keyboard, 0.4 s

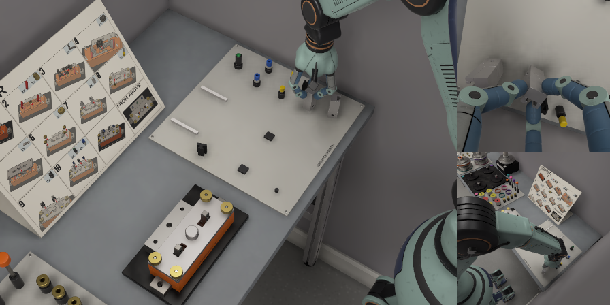R 193 1094 961, 0 100 0, -77 0 64, 21, tips 0 -17 146, 17 9 146, -17 9 146. Base. Camera 1153, 0 81 58, 100 0 0

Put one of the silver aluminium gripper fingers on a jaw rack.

> a8 r54 s11 x15
